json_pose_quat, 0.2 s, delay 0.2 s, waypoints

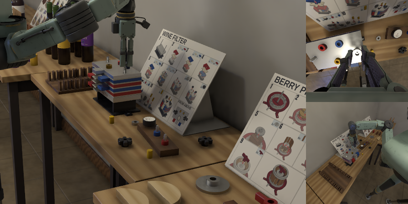R 603 129 196, 0 0 -100, 25 -97 0, 23. Base. Camera 664 -1549 655, 2 94 -34, 100 -1 3
{"arm": {"position": [0.603, 0.129, 0.196], "rotation": [0.001, -0.992, -0.126, 0.001], "gripper": 0.023}, "base": [0.000, 0.000, 0.000]}

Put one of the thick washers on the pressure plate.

{"arm": {"position": [0.603, 0.129, 0.195], "rotation": [0.002, -0.992, -0.126, -0.002], "gripper": 0.002}}
